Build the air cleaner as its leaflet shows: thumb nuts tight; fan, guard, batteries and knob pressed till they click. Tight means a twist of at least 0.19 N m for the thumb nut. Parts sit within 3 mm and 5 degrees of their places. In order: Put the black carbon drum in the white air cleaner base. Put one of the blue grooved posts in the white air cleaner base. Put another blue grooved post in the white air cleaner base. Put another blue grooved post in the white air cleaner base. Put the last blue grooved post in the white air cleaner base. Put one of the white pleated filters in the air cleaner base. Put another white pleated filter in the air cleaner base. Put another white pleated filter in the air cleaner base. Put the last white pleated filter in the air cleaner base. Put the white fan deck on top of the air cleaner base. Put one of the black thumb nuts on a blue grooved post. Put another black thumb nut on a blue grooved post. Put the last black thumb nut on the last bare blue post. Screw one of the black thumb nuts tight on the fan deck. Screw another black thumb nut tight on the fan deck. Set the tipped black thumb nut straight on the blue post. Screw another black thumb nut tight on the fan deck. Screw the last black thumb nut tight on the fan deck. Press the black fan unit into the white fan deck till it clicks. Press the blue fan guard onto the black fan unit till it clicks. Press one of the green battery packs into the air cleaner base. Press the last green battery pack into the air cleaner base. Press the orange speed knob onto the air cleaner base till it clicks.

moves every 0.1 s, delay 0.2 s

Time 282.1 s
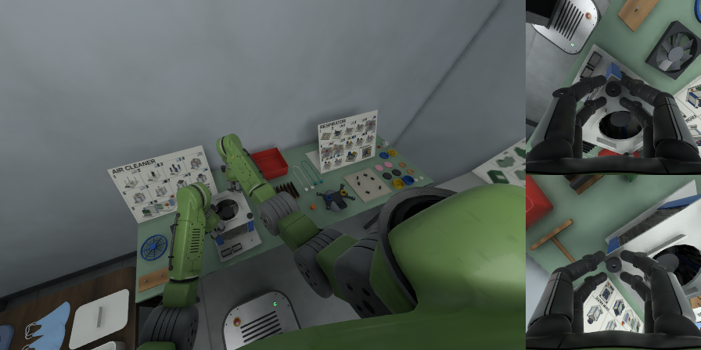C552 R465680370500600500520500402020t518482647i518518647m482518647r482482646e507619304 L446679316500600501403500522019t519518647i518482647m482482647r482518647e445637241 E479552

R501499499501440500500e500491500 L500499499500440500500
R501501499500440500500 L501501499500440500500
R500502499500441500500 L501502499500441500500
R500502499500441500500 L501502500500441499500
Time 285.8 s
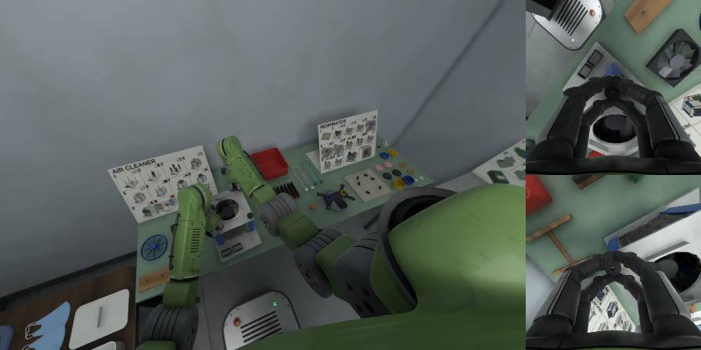C552 R465681369500600500480500402000t519495646i518505646m482505646r482496645e507621304 L446682316500600500419500559000t519504645i518494646m482496646r482506646e445636241 E479552

R502499500500552499500 L501499498500551500500
R502499500500551499500 L500500498500551500500e500490499
R502499499501551500500 L500500499500551500500
R501499498501551500500 L501499499500551500500
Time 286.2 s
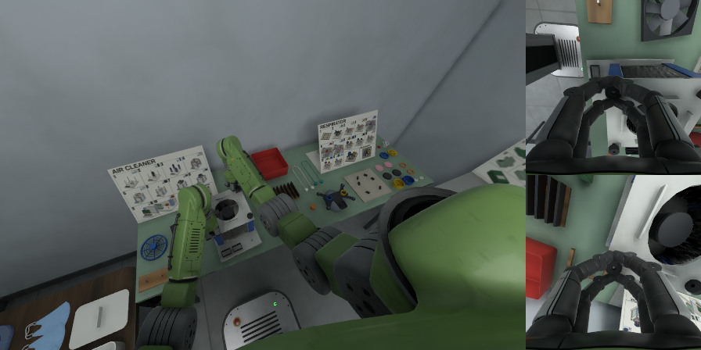C552 R465681370500600500419500441000t519495646i518504646m482505646r482496645e507622304 L446682316500600500479500598000t519503645i518494646m482496646r482506646e445632240 E479552

R501499498500551500500m500466476 L501499499501551500500m500532477
R501499499500551500500 L500499499501551500500
R501499499500551500500m500465475 L500499499500551500500
R500499500500551500500 L501500499500551500500
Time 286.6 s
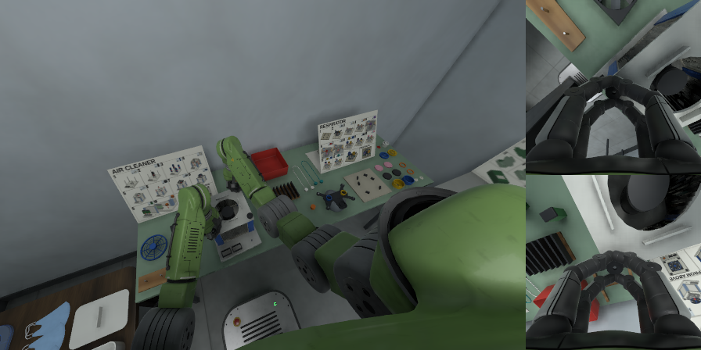C552 R466681370500600500400500510000t519495646i518504646m482505646r482497644e507624304 L446681316500600500549500587000t519502645i518495646m482498645r482505647e445629239 E479552

R500499500500551501500 L501500499500551500500i500536474r500463473
R501499500501551500500 L501500500500551500500
R502499499500552500500m500463474 L501500499500551500500
R501499500500548500500 L501499499501548500500
